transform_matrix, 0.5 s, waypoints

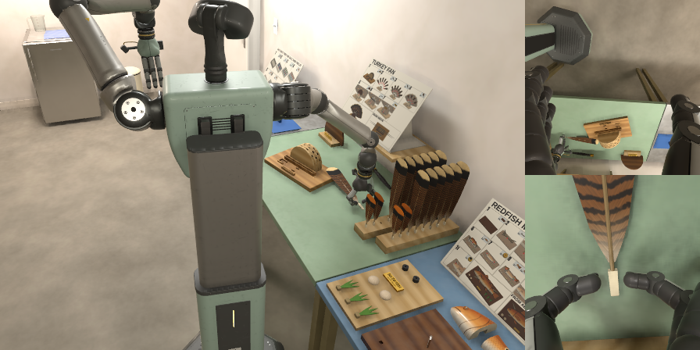R 270 -627 10, 0 0 -100, 15 -99 0, 22, tips 0 -21 129, 23 101 130, 0 19 131, -23 101 131. L 478 199 563, 0 0 -100, 99 16 -1, 126, tips 0 76 145, 23 -74 147, 0 -74 147, -23 -74 147. Base. Camera -1097 105 1120, 82 -18 -54, -20 -98 1
right matrix: 0.989 0.145 -0.004 0.270 0.145 -0.989 0.000 -0.627 -0.004 -0.001 -1.000 0.010; gripper: 0.022; thumb: 0.000 -0.021 0.129; index: 0.023 0.101 0.130; middle: 0.000 0.019 0.131; ring: -0.023 0.101 0.131
left matrix: -0.159 0.987 -0.005 0.478 0.987 0.159 -0.003 0.199 -0.002 -0.005 -1.000 0.563; gripper: 0.126; thumb: 0.000 0.076 0.145; index: 0.023 -0.074 0.147; middle: 0.000 -0.074 0.147; ring: -0.023 -0.074 0.147
base: 0.000 0.000 0.000

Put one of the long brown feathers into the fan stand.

right matrix: 0.989 0.145 0.003 0.270 0.145 -0.989 0.005 -0.628 0.004 -0.004 -1.000 0.003; index: 0.023 0.103 0.129; middle: 0.000 0.018 0.131; ring: -0.023 0.102 0.129
left matrix: -0.159 0.987 -0.004 0.479 0.987 0.159 -0.003 0.199 -0.002 -0.004 -1.000 0.563
